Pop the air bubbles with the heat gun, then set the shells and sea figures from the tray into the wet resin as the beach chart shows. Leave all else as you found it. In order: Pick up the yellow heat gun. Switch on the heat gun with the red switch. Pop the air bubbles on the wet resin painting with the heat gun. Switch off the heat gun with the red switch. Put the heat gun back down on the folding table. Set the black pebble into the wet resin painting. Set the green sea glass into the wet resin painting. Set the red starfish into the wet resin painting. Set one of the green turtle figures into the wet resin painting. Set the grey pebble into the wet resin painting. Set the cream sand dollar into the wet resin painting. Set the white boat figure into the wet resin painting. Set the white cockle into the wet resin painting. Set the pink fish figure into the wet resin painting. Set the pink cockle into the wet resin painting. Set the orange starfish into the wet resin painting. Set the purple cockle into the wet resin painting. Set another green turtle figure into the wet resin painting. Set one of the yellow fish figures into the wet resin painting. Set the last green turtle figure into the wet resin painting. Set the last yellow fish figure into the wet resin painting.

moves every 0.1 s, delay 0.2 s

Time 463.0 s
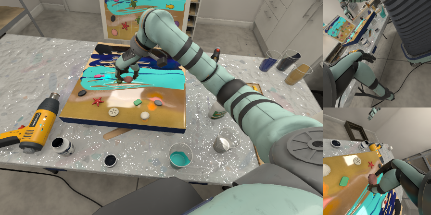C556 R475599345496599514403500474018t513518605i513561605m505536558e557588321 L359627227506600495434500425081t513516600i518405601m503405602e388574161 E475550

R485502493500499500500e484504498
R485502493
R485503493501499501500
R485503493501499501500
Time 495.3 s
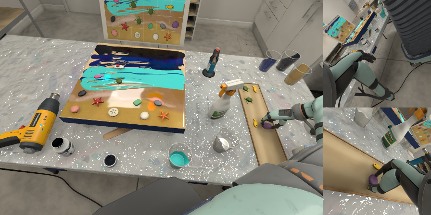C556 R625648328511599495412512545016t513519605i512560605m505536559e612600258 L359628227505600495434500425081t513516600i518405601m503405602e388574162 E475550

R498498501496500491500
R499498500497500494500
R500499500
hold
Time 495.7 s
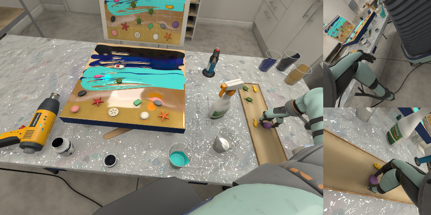C556 R625647329527595488415530544016t513519605i512560605m505536559e613599258 L359628227506600495434500425081t513516600i518405601m503405602e388574162 E475550

hold
R501500501499502500500
R500500502499504500500
R500499503500506500500
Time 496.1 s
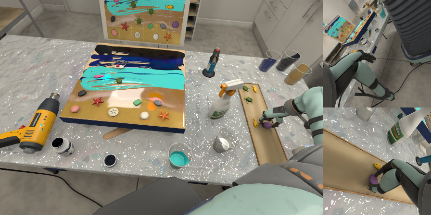C556 R625647329527595486416530545016t513519605i513560605m505536559e613598258 L359628227506600495434500425081t513516600i518405601m503405602e388574162 E475550

R500499505500509500500
R500500506500511500500
R500500506500511500500
R500500507500511500500
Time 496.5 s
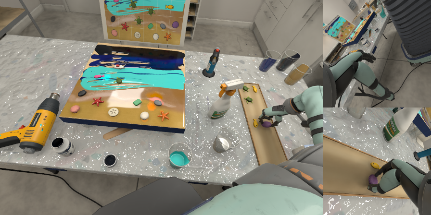C556 R624647331525595483422531555016t513519605i513559605m505536559e613599259 L359628227506600495434500425081t513516600i518405601m503405602e388574162 E475550

R500500507500511500500e497505504
R500500506500511500500
R500499506500511500500
R500499506500510500500
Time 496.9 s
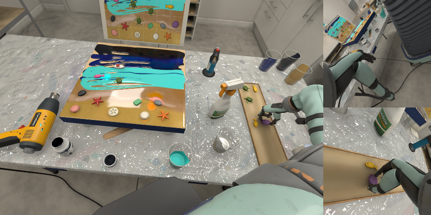C556 R624646333522595479431531566017t513518605i513559605m505536559e612599260 L359627227506600495434500425081t513516600i518405601m503405602e388573162 E475550

R499500505500510500500
R499500504500511500500
R499499504500511500500
R498499504500511500500
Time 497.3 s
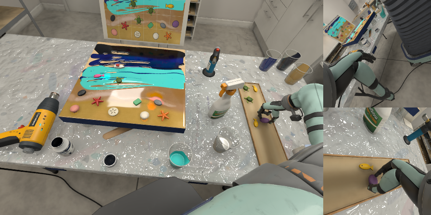C556 R624646335518595475444531577016t513518605i513559605m505536559e612600261 L359627227506600495434500425081t513516600i518405601m503405602e388573162 E475550

R498500503500511500500
R499500503500511500500
R499499503500511500500e495504501
R498499504500511500500
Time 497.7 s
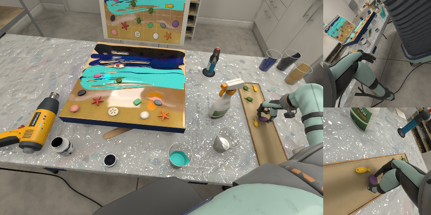C556 R623646337513595472458531586016t513518605i513559605m505536559e611600261 L359627227506600495434500425081t513516600i518405601m503405602e388573162 E475550

R498500504500510500500
R499500503500510500500
R499500503500511500500
R498500502500511500500
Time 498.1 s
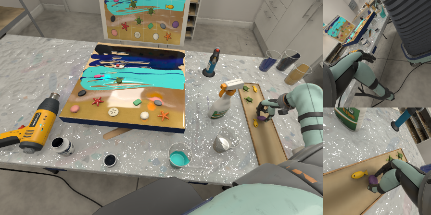C556 R621646338509595470471531591016t513519605i513558605m505536559e610602261 L359627227506600495434500425081t513516600i518405601m503405602e388574162 E475550

R498500502500511500500
R497500501500511500500
R496500500500511500500
R496499499500511500500
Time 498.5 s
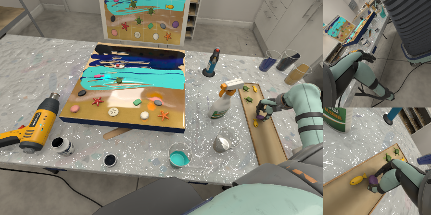C556 R620646339503595469489531594016t513519605i513558605m505536559e609603261 L359627227506600495434500425081t513516600i518405601m503405602e388574162 E475550

R496499499500510500500
R495500499500510500500
R494500498500510500500
R494499497501509500500
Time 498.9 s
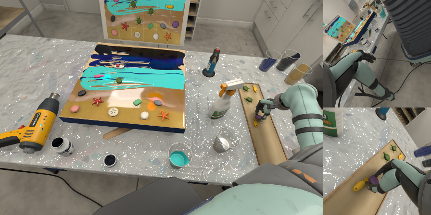C556 R618646339499595469503531595015t513519605i513558605m505536559e608604260 L359627227506600495434500425081t513516600i518405601m503405602e388574162 E475550

R494499497502507500500e493507494
R496500498503504500500
R498500498503502500500t499503499m500500499
Rt500503499
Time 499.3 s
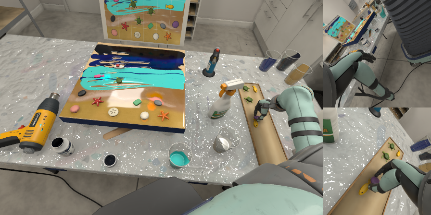C556 R615646338495596473515528595014t513521605i513558605m505536559e605607257 L359627227506600495434500425081t513516600i518405601m503405602e388574162 E475550

hold
Ri501497500
hold
hold
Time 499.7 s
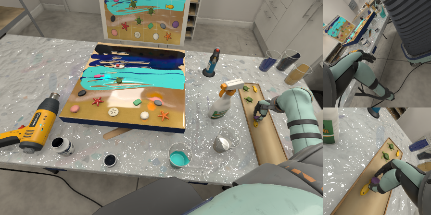C556 R615647338495596474516527595013t513522604i513558605m505536558e605607256 L359627227506600495434500425081t513516600i518405601m503405602e388574162 E475550

R499500499
R498499499
R498499500
R498500500t501502500
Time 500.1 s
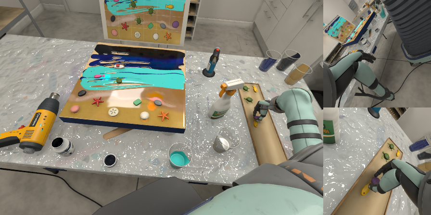C556 R614647338495596474516527595012t513522604i513557605m505536558e605607256 L359627227506600495434500425081t513516600i518405601m503405602e388574162 E475550

hold
R499499500t500501500i500498500
Rt499499501i499500501m500500504
R501499499t499502501i499497501
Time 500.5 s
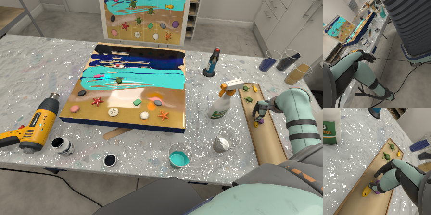C556 R614647338495596474516527595009t513524604i514556605m505536558e604607256 L359627227506600495434500425081t513516600i518405601m503405602e388574162 E475550

Rt500503500i500495500
Rt500505500i500493500
Rt500505500i501493500
Rt500504500i501493500
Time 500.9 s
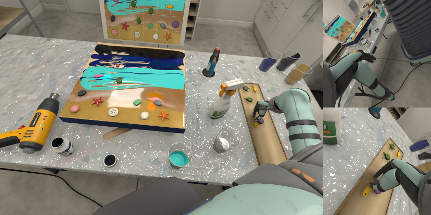C556 R614647338495596474516527595005t513526604i513551606m505536562e604607256 L359627227506600495434500425081t513516600i518405601m503405602e388574162 E475550

Rt500504500i501493499
Rt500497500i500503499
Rt500491500i499513499
Rt500485500i499519500
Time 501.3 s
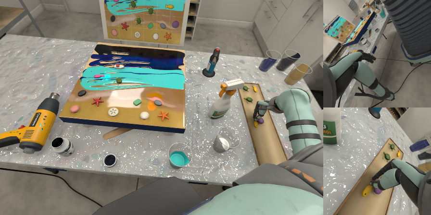C556 R614647338495596474516527595000t513530605i514544606m505536562e604607256 L359627227506600495434500425081t513516600i518405601m503405602e388574162 E475550

Ri499515500
hold
hold
Ri500503500
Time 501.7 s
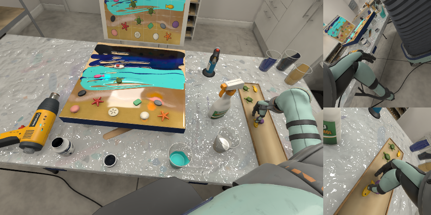C556 R614647338495596474516527595019t513517605i513561605m505536562e604608256 L359627227506600495434500425081t513516600i518405601m503405602e388574162 E475550

hold
Ri500503500
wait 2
R500497500501499500500t500499500i499504501
R500494500502497500500t500496500i499507501
R501492499504495499500i500504500
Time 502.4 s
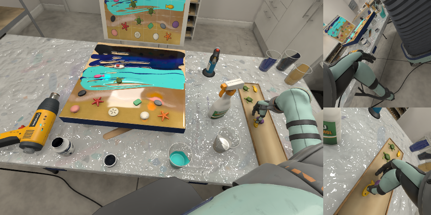C556 R614647338495596474516526595022t513515605i513564605m505536562e605607256 L359627227506600495434500425081t513516600i518405601m503405602e388574162 E475550

R502490499506492499500i500501500
R502492499506488500500i500499500
R503496499505485500500i500499500
R503498499504484501500
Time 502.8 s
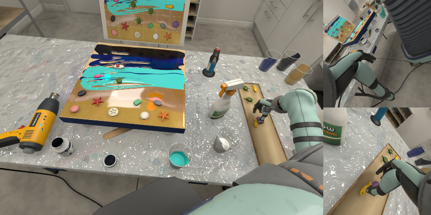C556 R614643338499598481506520598028t513512605i512569606m505536562e605607253 L359627227506600495434500425081t513516600i518405601m503405602e388574162 E475550

R502498500504484501500
R502498500505484501500
R503498500505483501500e501499500
R503498499504483501500
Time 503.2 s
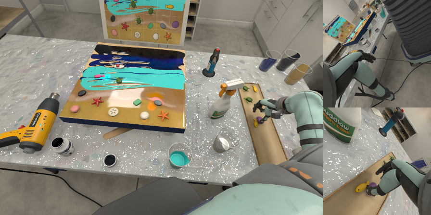C556 R615643338502599489478512597028t513511605i512568606m505536562e607605251 L359627227506600495434500425081t513516600i518405601m503405602e388574162 E475550

R502499499503484501500
R501499500503484501500
R501499500502483501500
R501500499501483502500
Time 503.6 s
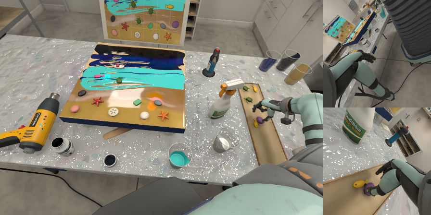C556 R616643338503600494457507590028t513511605i512568606m505536562e608604252 L359627227506600495434500425081t513516600i518405601m503405602e388574162 E475550

R501500500502484502500
R501500500502483502500
R501499499501483501500
R501500499501484501500e501498511
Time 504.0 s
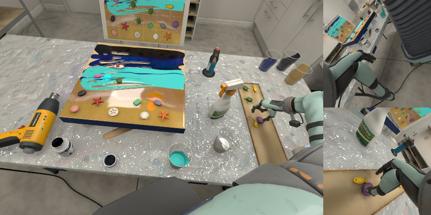C556 R616643338502600498435503576028t513511605i512568606m505536562e610602255 L359627227506600495434500425081t513516600i518405601m503405602e388574162 E475550

R500500499501485501500
R500499500501489501500
R501499500501493501500
R501499499500496500500
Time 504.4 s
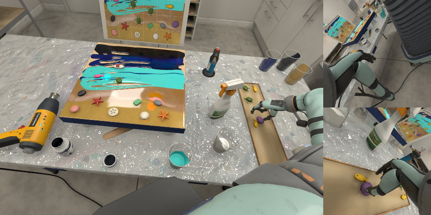C556 R616643338500600500419500558028t513511605i512568606m505536562e611600259 L359627227506600495434500425081t513516600i518405601m503405602e388574162 E475550

hold
hold
R500499500500503500500
R501499499500507500500t500504500i500496500m500500499
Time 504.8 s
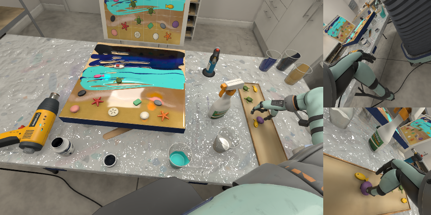C556 R616644338500600500416500554028t513511605i512568606m505536562e612600261 L359627227505600495434500425081t513516600i518405601m503405602e388574162 E475550

R502498499500511500500t500501500i500498500m500500501
R502498499500514500500
R502498498500515500500m500500501
R502498498501516500500
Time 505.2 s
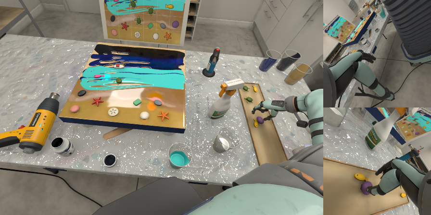C556 R617643338500600500425500566025t513513605i512566606m505536562e611601257 L359627227505600495434500425081t513516600i518405601m503405602e388574162 E475550

R502499499501517500500
R502499499500517500500
R502499499500517500500e492507490
R502498499500517500500
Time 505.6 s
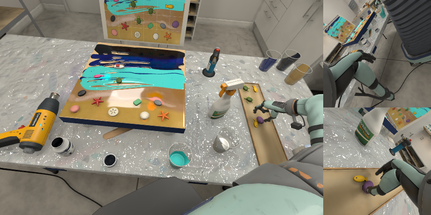C556 R618643337500600500445500583026t513512605i512566606m505536563e609603252 L359627227505600495434500425081t513516600i518405601m503405602e388574162 E475550

R502498499500516500500
R502499499501516500500
R502498499501517500500
R502498498500517500500
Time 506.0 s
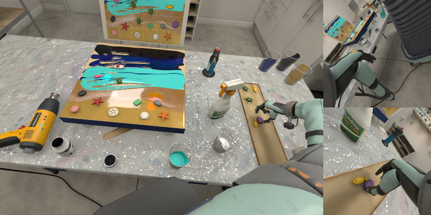C556 R618643337500600500464500593026t513512605i512566606m505536563e607605249 L359628227505600495434500425081t513516600i518405601m503405602e388574162 E475550

R502500499500517500500e489509496
R502501499500516500500
R502501499500516500500
R502502500500517500500
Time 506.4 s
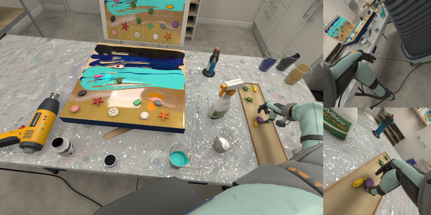C556 R619643337500600501493499600026t513512605i512566606m505536563e602609245 L359627227505600495434500425081t513516600i518405601m503405602e388574162 E475550

R502502500500517500500
R502502499500516500500
R502503499500512499500
R501505499500507499500
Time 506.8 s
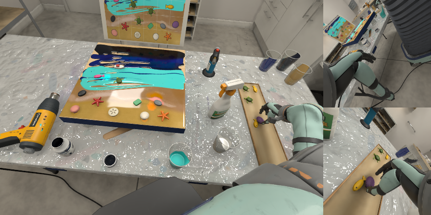C556 R620644336500600501519499598026t513512605i512566606m505536563e597613245 L359627227505600495434500425081t513516600i518405601m503405602e388574162 E475550

R500505499500503500500
R500505500
R501504500
R500503500
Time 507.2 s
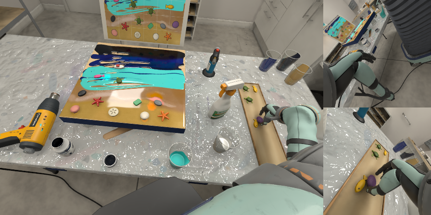C556 R620647336501600501526499597026t513512605i512566606m505536563e594614245 L359627227506600495434500425081t513516600i518405601m503405602e388574162 E475550

R500501500
hold
hold
R502499500500497500500t500505500i500494500
R503499499500494500500
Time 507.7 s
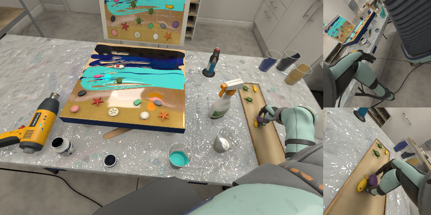C556 R620648336501600501525499597026t513512605i512566606m505536563e594615245 L359627227506600495434500425081t513516600i518405601m503405602e388574162 E475550

R502499499500495500500t500505500i500494500
Rt500504500i500493500
Rt500502499i500496499
Rt500503500i501496499m500500498
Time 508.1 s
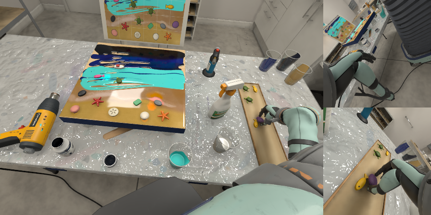C556 R621648336501600501519499598020t513516605i512561606m505536563e596613244 L359627227506600495434500425081t513516600i518405601m503405602e388574162 E475550

Rt500503499
R501500500t500505499i500496499m500500497
Ri500496499
R501499500499500500500
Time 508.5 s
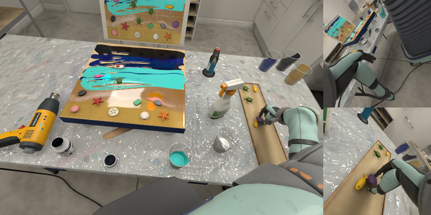C556 R621648336501600501519499598019t513516605i513559605m505536561e596613244 L359627227506600495434500425081t513516600i518405601m503405602e388574162 E475550

R501499501496500501500
R500499502493500502500e504499512
R501498503490500502500
R501498503487500502500
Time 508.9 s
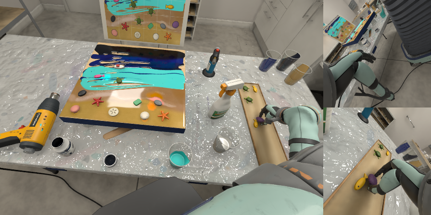C556 R621648336500600497519503598017t513517604i512558605m505536559e597613247 L359627227506600495434500425081t513516600i518405601m503405602e388574162 E475550

R501498503487500503500
R501497502488500502500
R501497502490500502500
R501498501493500501500
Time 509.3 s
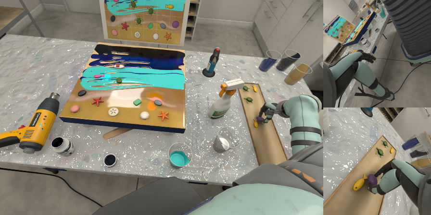C556 R621647337496598481519519596017t513517604i512558605m505536559e601610254 L359627227506600495434500425081t513516600i518405601m503405602e388574162 E475550

R500498501
R500498500499500500500
hold
hold
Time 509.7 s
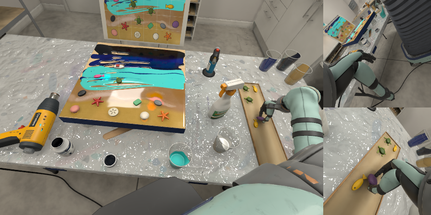C556 R621646337495595471519530594017t513518604i512558605m505536559e604608258 L359627227506600495434500425081t513516600i518405601m503405602e388574162 E475550

hold
hold
R501500500
hold
R500500499
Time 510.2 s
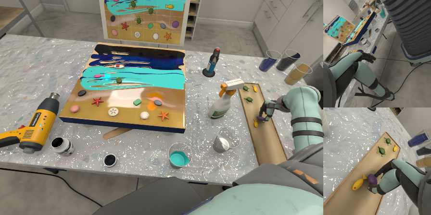C556 R621646337495595470519530594016t513518604i513557605m505536559e604608259 L359627227506600495434500425081t513516600i518405601m503405602e388574162 E475550

hold
hold
R500500500500502501500
R500500500500504501500
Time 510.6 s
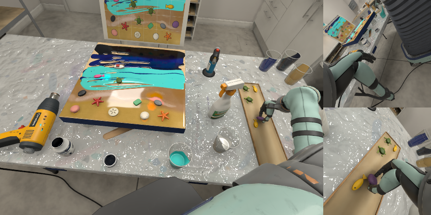C556 R621646337495595470519530594016t513518604i512557605m505536559e604608258 L359627227506600495434500425081t513516600i518405601m503405602e388574162 E475550

R500500500500507500500
R500500500500509500500
R500500500500510501500
R499500500500510501500
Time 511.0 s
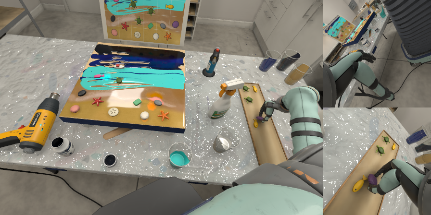C556 R621646337492595471526530592016t513518604i513557605m505536559e603608259 L359627227506600495434500425081t513516600i518405601m503405602e388574162 E475550

R499500500500510500500
R499500500499511500500
R499500500499511500500
R499500500500510500500
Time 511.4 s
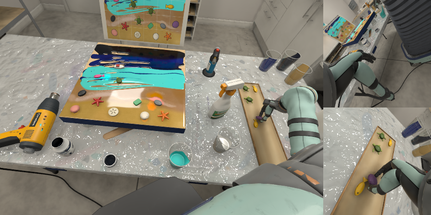C556 R620646337487595473540530587016t513518604i513557605m505536559e602609259 L359627227506600495434500425081t513516600i518405601m503405602e388574162 E475550

R499500500500511500500
R499500501500511500500
R499500501500510500500
R499500500500510500500
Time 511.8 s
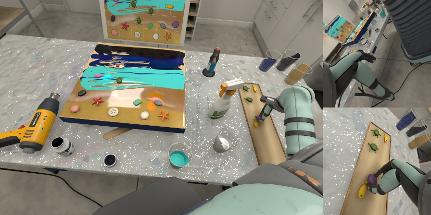C556 R619646338482595475555530578016t512518604i512557605m505536559e599611260 L359627227506600495434500425081t513516600i518405601m503405602e388574162 E475550

R498500500500511500500
R498499500500511500500e490506504
R497499499501509499500
R497500498502506498500
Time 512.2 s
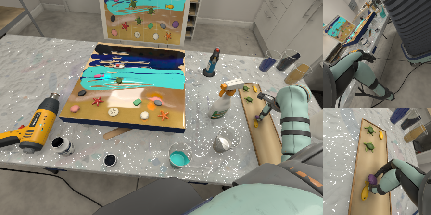C556 R619646338479595478565530569016t513518604i512557605m505536559e598612260 L359627227506600495434500425081t513516600i518405601m503405602e388574162 E475550

R497500497503503498500
R498500497502501498500
R499500498501500498500
hold
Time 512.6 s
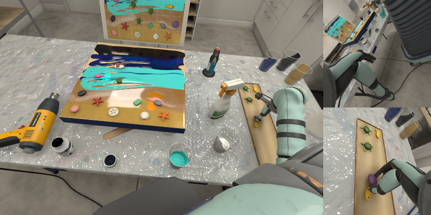C556 R617647337480597483572526565016t513518604i512558605m505536559e594614259 L359627227506600495434500425081t513516600i518405601m503405602e388574162 E475550

hold
R501500500t501503500i500498500m500500499
Rt500501500i500499500
Rt500499500i500501500m500500501
Rt500499500i500502500m500500501
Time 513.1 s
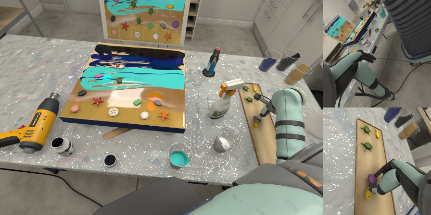C556 R617647337482597484572524565016t513518604i513557605m505536559e594615258 L359627227506600495434500425081t513516600i518405601m503405602e388574162 E475550

Rt500498500i500503500
Rt500498500i500503500
Rt500497500i500504500
Ri500504500
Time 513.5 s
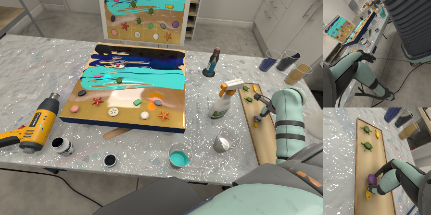C556 R617647337482597484572525565019t513516604i513560605m505536559e594615258 L359627227506600495434500425081t513516600i518405601m503405602e388574162 E475550

Rm500500501
Ri500503500m500500502
hold
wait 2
R501498499500499500500t500497500i500504500
